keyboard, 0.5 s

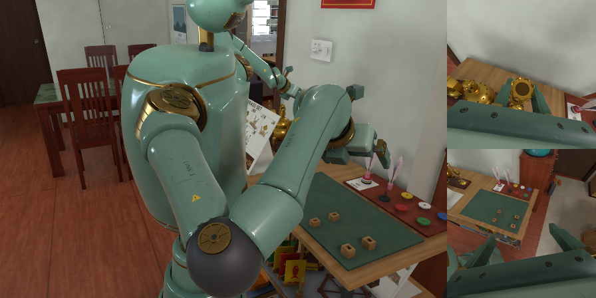R 273 304 613, 55 69 48, 77 -20 -60, 110. L 358 418 1499, 70 58 43, 53 -1 -85, 36. Base. Camera 720, 0 41 91, 100 1 0

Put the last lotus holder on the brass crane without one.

L> a52 f22 w123 q26 x36
